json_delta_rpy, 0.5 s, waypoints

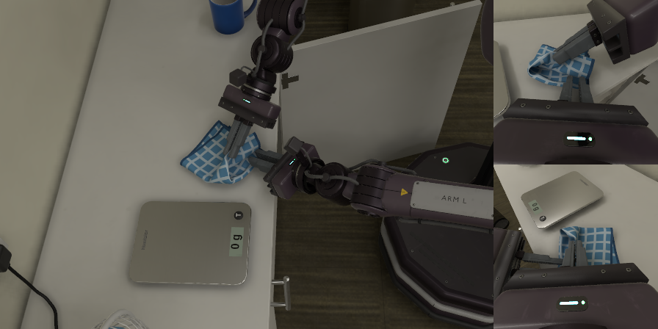R 544 -356 775, 76 20 -61, 25 -97 0, 2. L 505 -320 746, 16 -90 -40, -98 -17 0, 12. Camera 898 213 1734, -31 -45 -84, -75 66 -8

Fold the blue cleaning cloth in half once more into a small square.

{"right": {"position": {"x": -6.8, "y": -10.8, "z": 0.6}, "rotation": {"roll": 0.1, "pitch": 0.1, "yaw": 6.2}, "grip": 0.00}, "left": {"position": {"x": 0.2, "y": 1.1, "z": -2.9}, "rotation": {"roll": 0.1, "pitch": 0.1, "yaw": 0.6}}}
